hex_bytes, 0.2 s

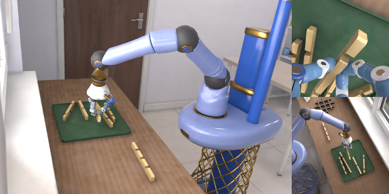R -157 568 1099, -6 98 19, -97 -1 -26, 7, tips 0 -16 146, 6 7 143, -7 7 143. Base. Camera 1436, 4 40 92, 100 -10 0

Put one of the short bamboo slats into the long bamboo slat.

80C7F87FC800800800FFF8008008008027F27F9800800800800800800
